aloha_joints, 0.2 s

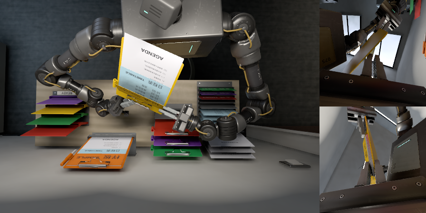R joints 24 62 -67 124 26 59 21, 325 -183 1191, -9 77 63, -72 38 -57, 12. L joints 60 26 -55 114 -40 32 63, 372 -54 1243, -47 -88 0, 87 -47 14, 6. Torso joints 830. Base. Camera 390 -56 2106, -4 -1 -100, 6 100 -1
[1.055, 0.448, -0.964, 1.990, -0.702, 0.561, 1.094, 0.06, 0.413, 1.076, -1.167, 2.160, 0.449, 1.029, 0.363, 0.11, 0.830, 0.000, 0.000, 0.000]

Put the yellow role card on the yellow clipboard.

[1.055, 0.448, -0.964, 1.991, -0.702, 0.563, 1.094, 0.14, 0.408, 1.073, -1.165, 2.162, 0.457, 1.025, 0.367, 0.00, 0.830, 0.000, 0.000, 0.000]
